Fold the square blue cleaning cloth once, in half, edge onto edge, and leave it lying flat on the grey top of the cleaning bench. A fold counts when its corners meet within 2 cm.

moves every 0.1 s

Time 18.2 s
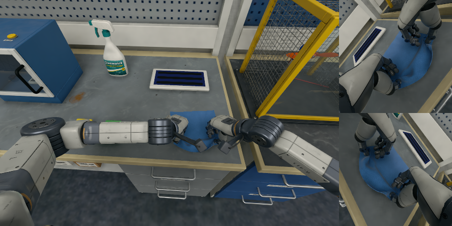C551 R538626321499600503452497588016t516535622i521563624m504569625r488563622l473565609e599582250 L506628321499600501454500411018t516465622i521433625m504433624r487436621l472433609e426579293

Rm500496500 Lt500499500m500501500r500501500l500501500
Ri500498500l500498500 Lt500498500i500504499r500501500l500501500
Rt500502500m500495500r500499500 Li500505499m500501500r500501500l500502500
R501504499t500504499i500497500m500494499r500499500 Lt500496500i500506499m500502500r500501500
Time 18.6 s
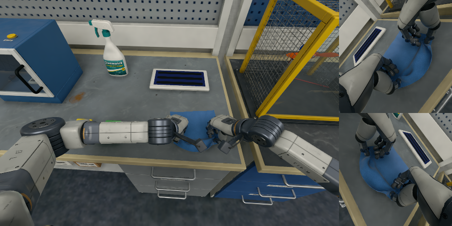C551 R542624325499600503452497588012t516537622i521561624m504568625r488561622l473563609e603580254 L511626326499600501454500411015t516464622i521434625m504434624r488437621l472435609e430577298

R501504499t500505499m500494499r500498500l500499500 L500503500t500496499i500506499r500501500
R500503500i500497499m500494498r500498500l500498500 L500504501t500496499i500506499m500502500r500502500l501501500
R500503500t500504499m500494499r500498500l500498500 L500503501t500497499i500506499m500502500l501502500
R500503500i500498499m500494499r500498500l500498500 L500503500r500502500
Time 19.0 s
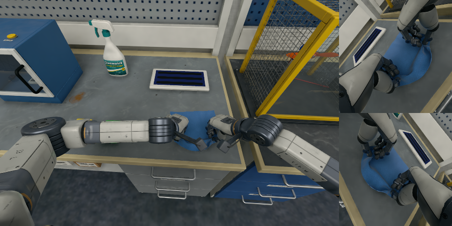C551 R542624326499600503452497588004t516542621i521558624m504564624r488559622l473561609e603581255 L512626327499600501454500411008t516459621i521437625m504437624r488439621l473437609e431577298

R501503500 Li500505499m500502500
Ri500498500l500499500 Lt500498500l500501500
Rr500499500l500499500 Li500505499r500501500
Rt500502500 Lm500501500r500502500l500501500
Rm500496500r500499500l500499500 Lt500498500i500505499l500501500
Rt500503499i499498499l500499500 Li500505499m500502500l500502500
Ri499497499r500499500l500499500 Li499505499r500501500
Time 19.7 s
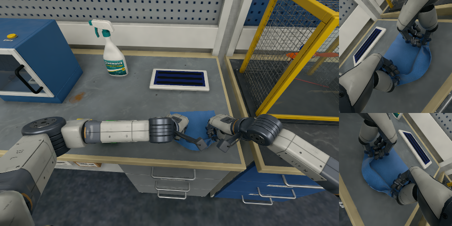C551 R542624326499600503452497588002t516543621i521557624m504562625r488557622l472559609e603581255 L512626327499600501454501411002t516456621i521439625m504440624r488442621l473440609e431577298

Rt500503499m500495499r500499500l500499500 Lt500498500i499506499m500502500r500502500l500502500
hold
Rt500504499 Lt500498499i500507498m500502499
Ri500496499r500499500 Lt500497499i500508498m500502500r500502500l500502500
R501503499t501505498l500499500 L499503499
Ri500495499
Rm501495499 Lt500496499m500502500r500501500l500501500
Li500507498
